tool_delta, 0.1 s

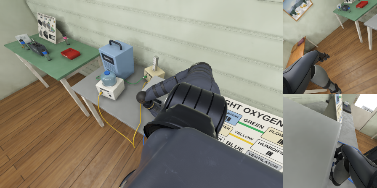R 131 690 399, 16 96 23, 82 0 -57, 1, tips 16 35 105, 18 58 108, 6 45 63, -11 43 56, -22 42 51. L -437 273 -60, 0 100 0, 85 0 -53, 96, tips 15 12 123, 21 -106 124, 4 -106 125, -13 -107 122, -28 -104 102. Base. Head -58 50. Camera 721, 0 76 64, 100 0 0

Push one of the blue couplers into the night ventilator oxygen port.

R506499503500500501499t505522487i505478485m500499500r500499500l500500500 L502500500500500500500 B500500500 E501500
